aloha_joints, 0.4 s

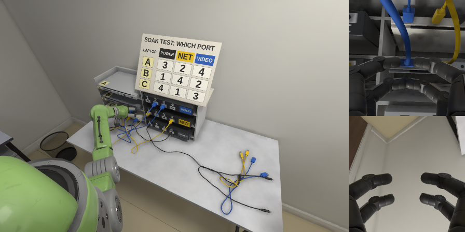R joints 26 -16 81 80 46 -137 -33, 503 -429 1101, 50 -35 -79, 57 82 0, 40, tips 18 -28 131, 18 28 130, -18 28 131, -18 -28 131. L joints 46 26 29 45 66 -72 -124, 670 586 944, 86 -1 -51, 0 100 -1, 15, tips 19 15 131, 18 -16 130, -18 -6 130, -18 5 130. Torso joints 686. Base. Head 25 41. Camera 110 37 1540, 68 32 -66, 42 -91 0
[0.808, 0.451, 0.510, 0.794, 1.145, -1.249, -2.171, 0.12, 0.019, 0.015, 0.131, 0.018, -0.016, 0.130, -0.018, -0.006, 0.130, -0.018, 0.005, 0.130, 0.455, -0.273, 1.407, 1.395, 0.800, -2.386, -0.577, 0.32, 0.018, -0.028, 0.131, 0.018, 0.028, 0.130, -0.018, 0.028, 0.131, -0.018, -0.028, 0.131, 0.686, 0.000, 0.000, 0.000, 0.434, 0.721]

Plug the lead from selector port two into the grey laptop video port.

[0.800, 0.477, 0.493, 0.774, 1.140, -1.234, -2.178, 0.00, 0.019, 0.008, 0.127, 0.018, -0.005, 0.125, -0.018, 0.004, 0.125, -0.018, -0.004, 0.124, 0.455, -0.273, 1.407, 1.394, 0.800, -2.386, -0.577, 0.32, 0.018, -0.028, 0.131, 0.018, 0.028, 0.130, -0.018, 0.028, 0.131, -0.018, -0.028, 0.130, 0.686, 0.000, 0.000, 0.000, 0.433, 0.722]
